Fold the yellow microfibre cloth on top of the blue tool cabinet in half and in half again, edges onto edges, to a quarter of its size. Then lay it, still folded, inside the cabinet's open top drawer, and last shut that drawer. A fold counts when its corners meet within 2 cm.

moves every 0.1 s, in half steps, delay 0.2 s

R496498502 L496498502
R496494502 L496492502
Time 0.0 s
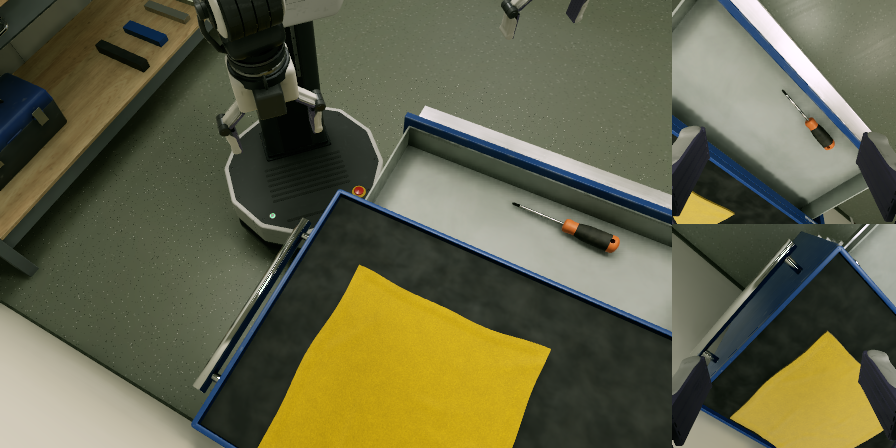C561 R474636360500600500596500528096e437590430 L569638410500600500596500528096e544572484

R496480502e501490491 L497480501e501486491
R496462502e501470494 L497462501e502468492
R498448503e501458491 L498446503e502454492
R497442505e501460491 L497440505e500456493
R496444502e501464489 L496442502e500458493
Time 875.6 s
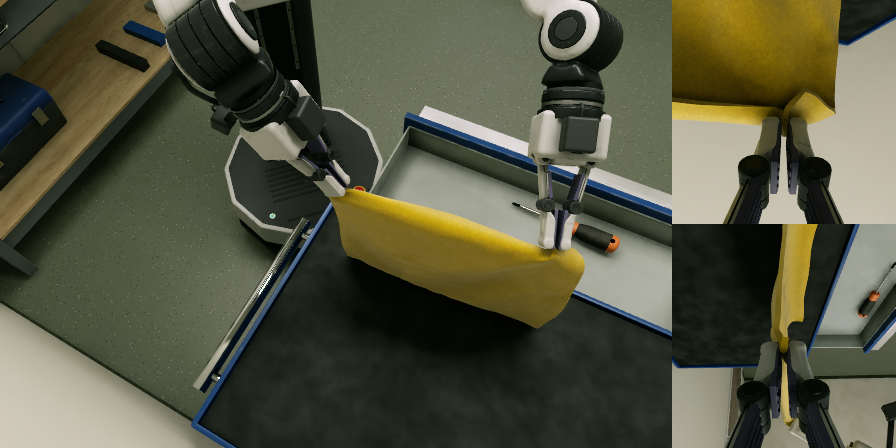C561 R493632338547587484537497593003e434581420 L555632318488555417599500485003e539595440

hold
hold
hold
hold
R498488508 L499488511
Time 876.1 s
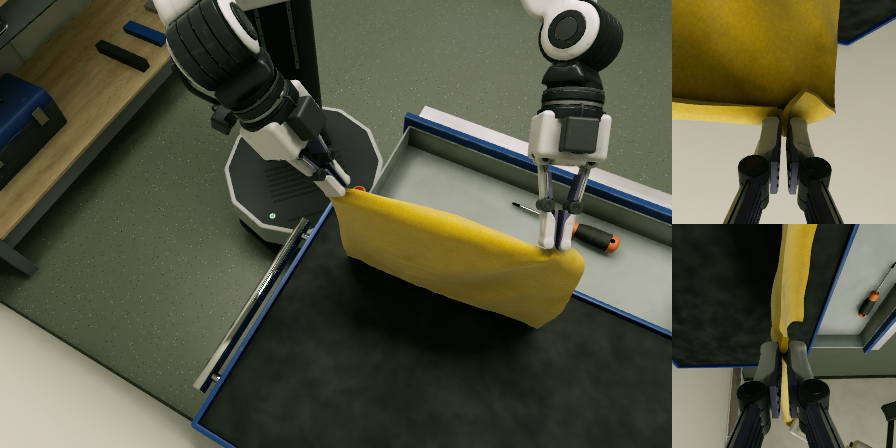C561 R493632338547587484537497593003e434581420 L555632318488555417599500485003e539595440

R499476511501498498500 L500476516503500499500
R500462516 L503462523505500499500
R499456518503498499500 L504456525507500500500
R500454521504498500500 L505454528509500501500
R501456522505496499500 L505454531510500499500
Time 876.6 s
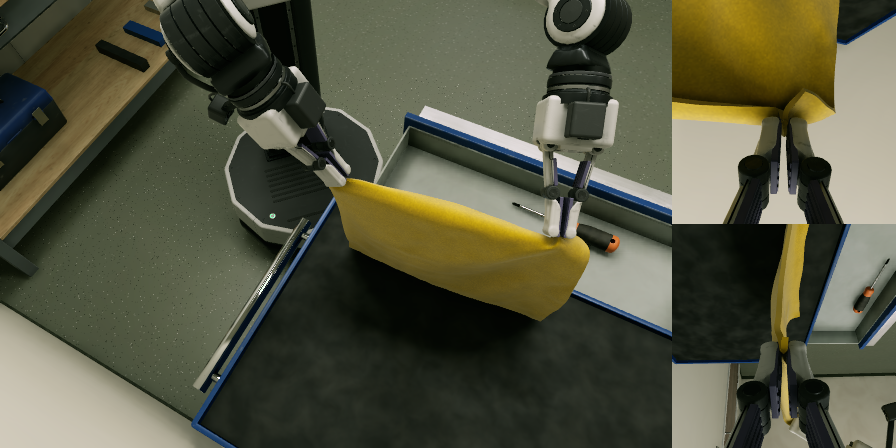C561 R493627340548586485537496593003e434580421 L555627320488557419599499485003e539593441

R504462525505496499500 L508462534513500498500
R506468533506496497500 L508468542515498497500
R508478542506494497500 L510478547520498498500
R507488543508492498500 L511486550523500497500
R503508534505494499500 L508506542520500498500
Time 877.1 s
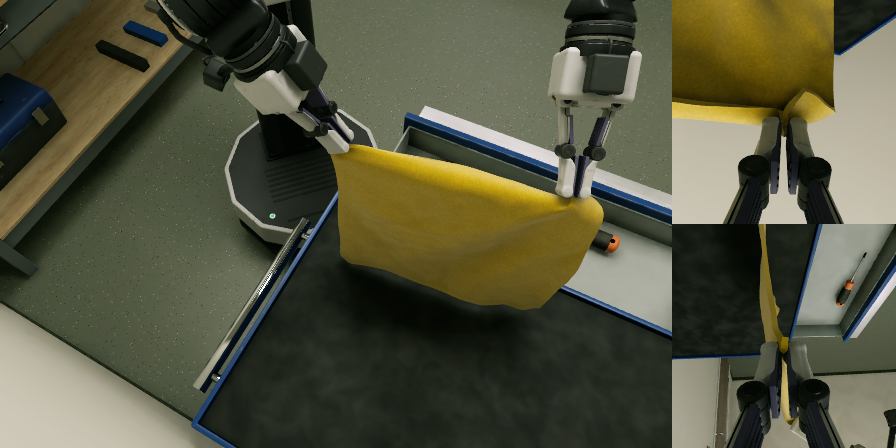C561 R495617345550586490534491594003e434578423 L557618328489565425599500486003e540587445

R498526520 L503526527515500497500
R493540500500500500500 L494540506
R487542486497502501500 L487544490
R480538475494504503500 L484540479496500500500
R477534471492504502500 L482534476493500500500
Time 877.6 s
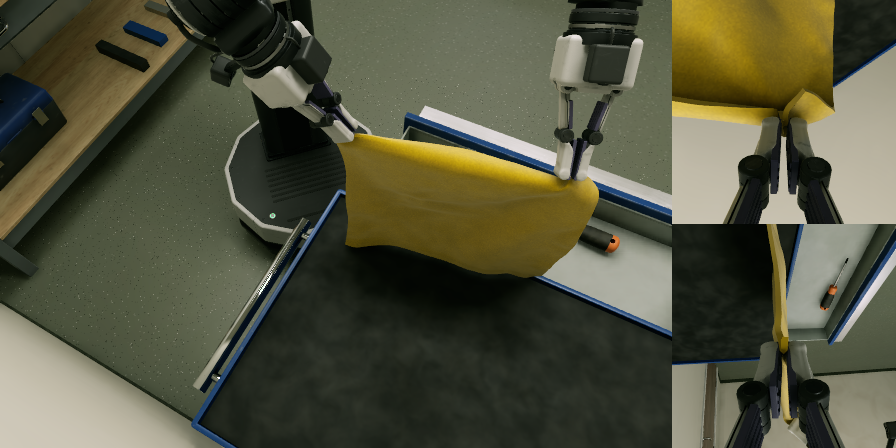C561 R495622350550586494531489595003e435575426 L559622334490574434599500485003e540585446

R477530468492504502500 L482528476490500501500
R478528469492504502500 L482526476493500500500
R482520476494504503500 L484522479493500500500
R487514483495504501500 L489514487
R492506493 L495506497
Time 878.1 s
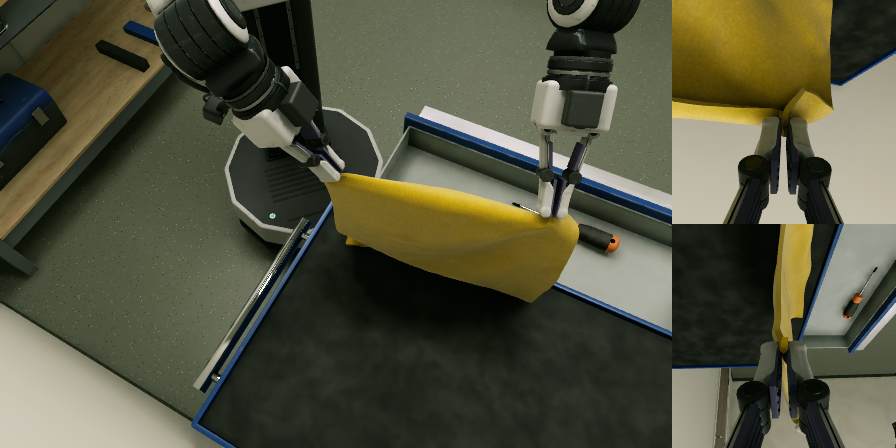C561 R491631342549586488534495594003e433578422 L555631327489571430599500485003e539591442

hold
R497496505499500502500
hold
hold
hold
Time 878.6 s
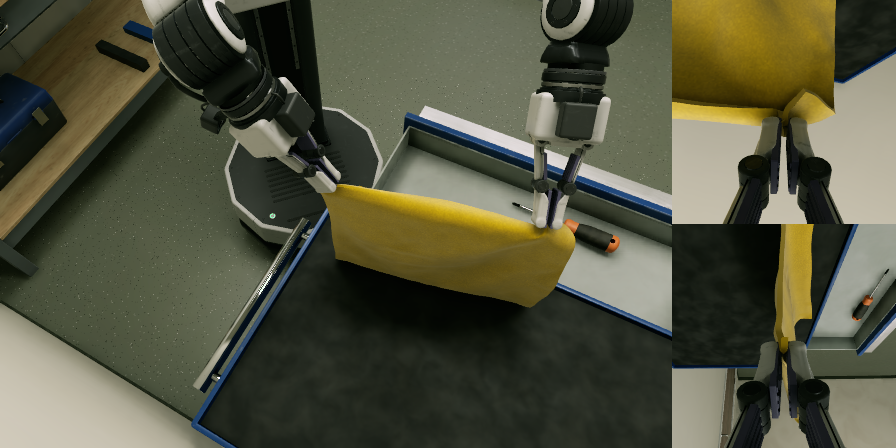C561 R490632340548587485535497594003e433578421 L554632325489569429599500485003e538593441

hold
L497498505
hold
hold
hold
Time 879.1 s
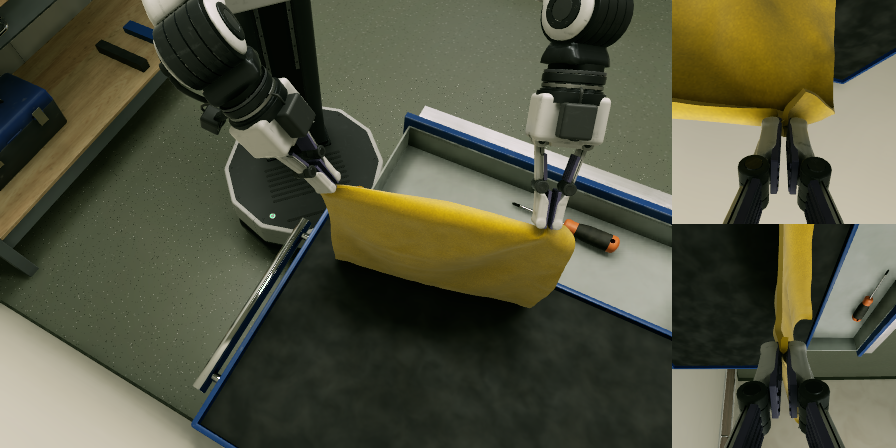C561 R490632340548587485535497594003e433579421 L554632325489570429599500485003e538593441

hold
hold
R495508497 L495506497496500500500
R493518492498502499500 L493516489491498499500
R489528482 L489528480487498499500
R490534478498502499500 L485536473484498500500
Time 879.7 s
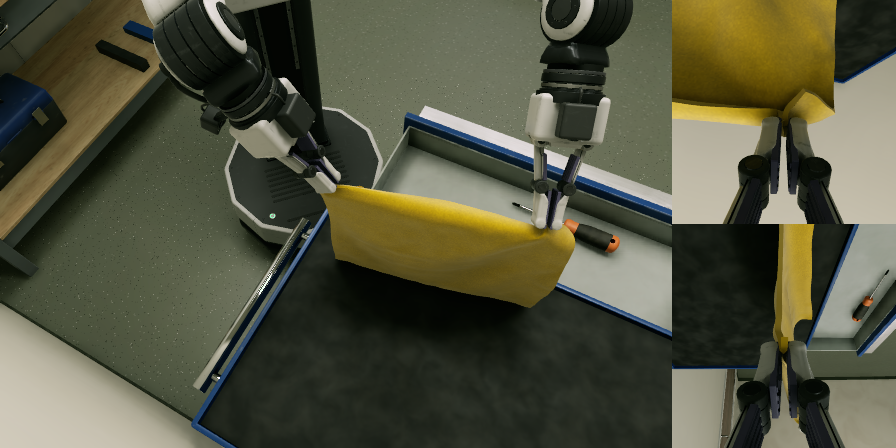C561 R490632340548587485535497594003e433579421 L554633325489569428599500485003e538593441

R488538477498502499500 L485538470483500502500
R488538477497504498500 L485538470483500502500
R487538479 L487538474484498500500
R489538480496504500500 L486538476485498498500
R489540480 L487540479488498498500
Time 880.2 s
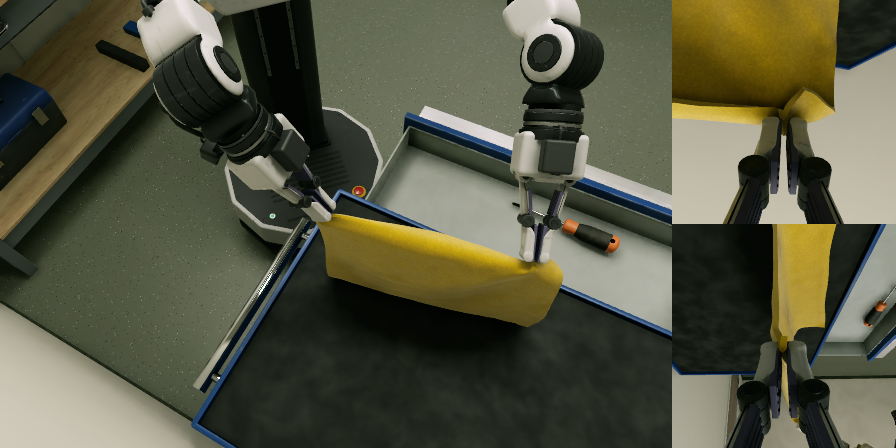C561 R488641334549586484536497593003e431584416 L551641317489560421599499486003e537599437

R489540480496504500500 L487540479488498498500
R490542478 L489540480488498498500
R490542481498504499500 L488544481489498499500
R490544485498504499500 L490546485492498498500
R492542491 L493544489
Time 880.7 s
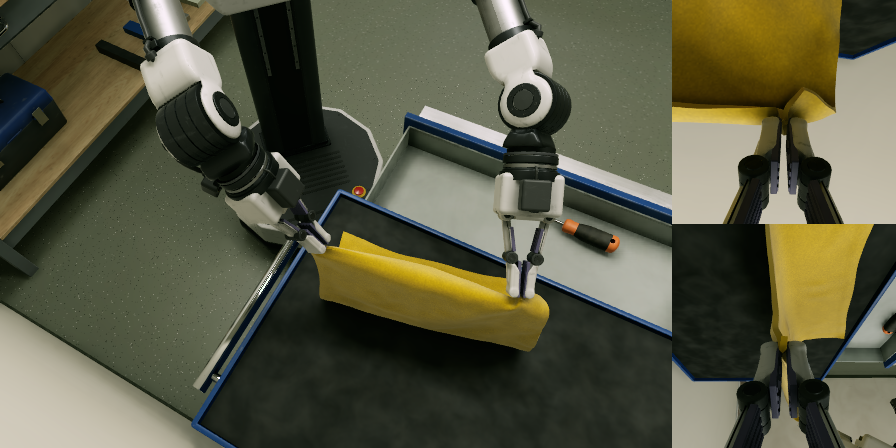C561 R486651327549585480538499592003e431590411 L548652310491551414599496487003e535608433

R494534494 L495536497
R497524498 L496524502
R497512501
L498502508
hold
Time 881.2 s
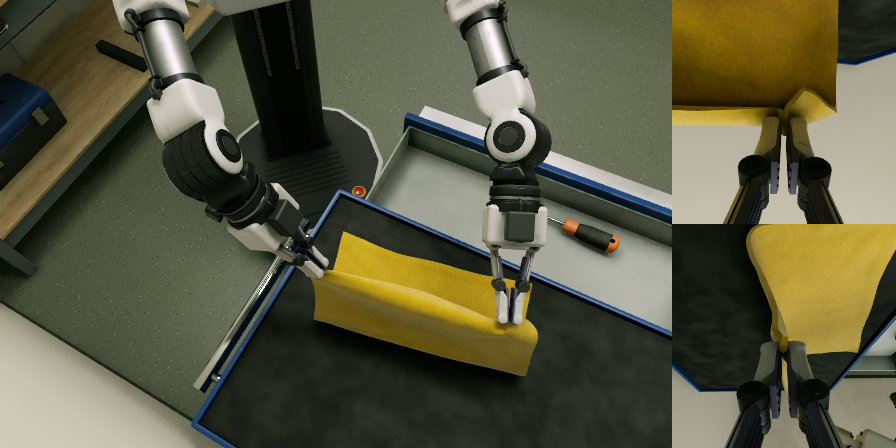C561 R484661324549585479540500592003e430595408 L547662306492548413599495488003e535618430

hold
hold
hold
hold
L499498513
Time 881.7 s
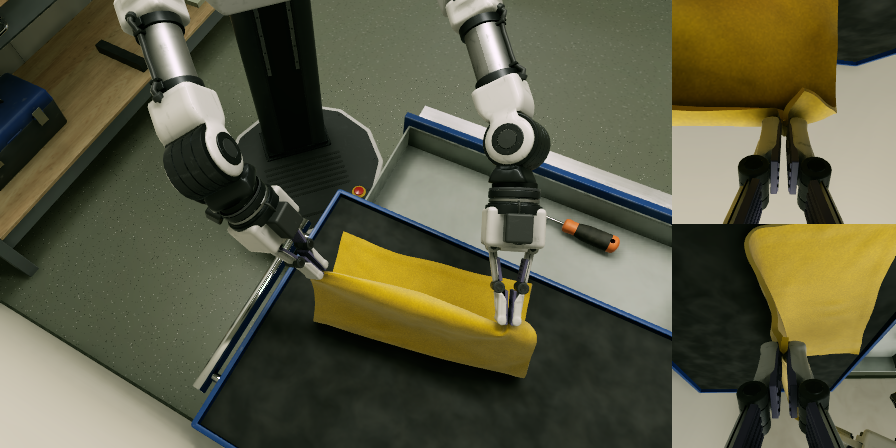C561 R484662324549585479540500592003e430596408 L547662306492548413599495488003e535619430

L501498514
hold
hold
hold
hold
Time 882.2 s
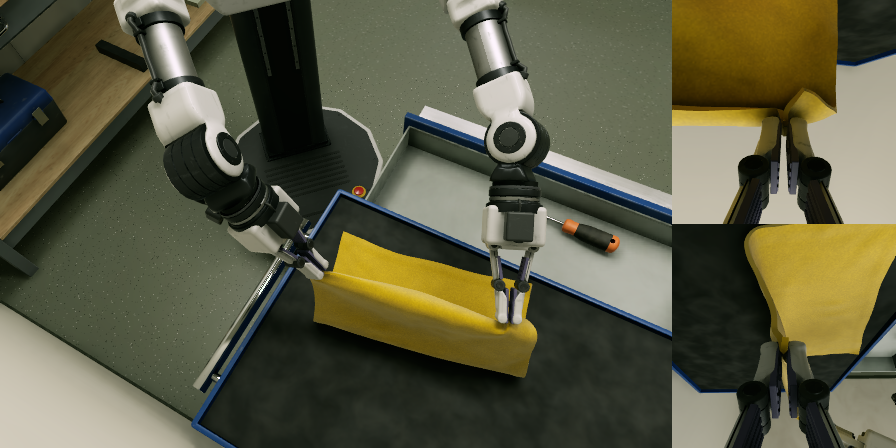C561 R484662324549585479540500592003e430596408 L547662307492548413599495488003e535618430

hold
hold
hold
hold
R501504514500498500500 L502504517504500500500
R506510526 L503512527509502501500
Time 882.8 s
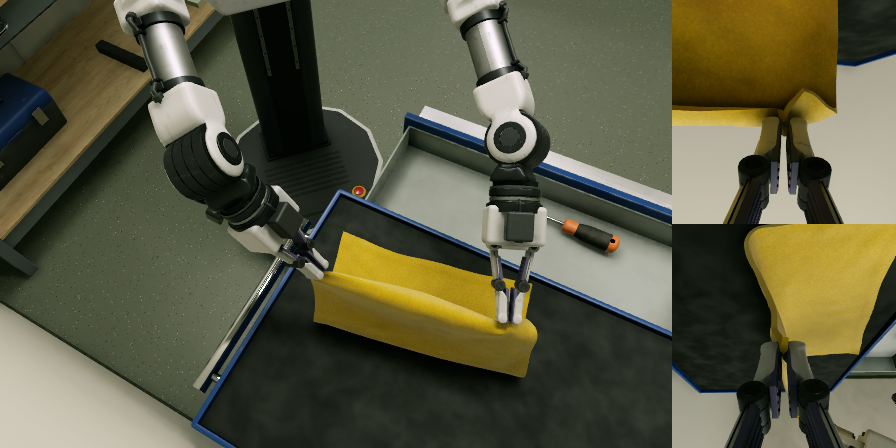C561 R484662324549585479540500592003e430596408 L547662307492548413599495488003e535618430

R509518540500496500500 L509518537512502502500
R513520546503494499500 L512520544515502502500
R513526549503494499500 L514524547520504502500
R514528547503496499500 L513528546521506500500
R512532544501496498500 L514532545523508500500
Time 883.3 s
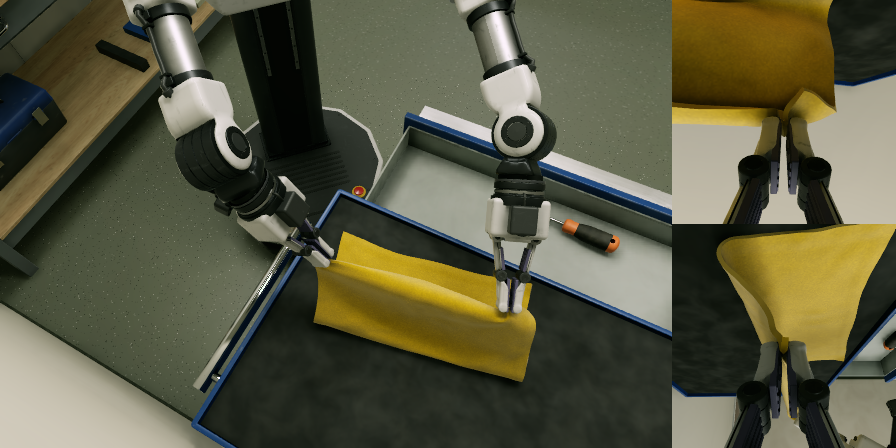C561 R487666331550585481537499593003e432592411 L549666312490556418599497486003e536614432

R512530544502494497500 L515532543522508499500
R511532541502494497500 L513532542520508498500
R511534541502496497500 L512534539517508498500
R510538538502496497500 L511536536517510498500
R509540537502494497500 L511542534517510498500
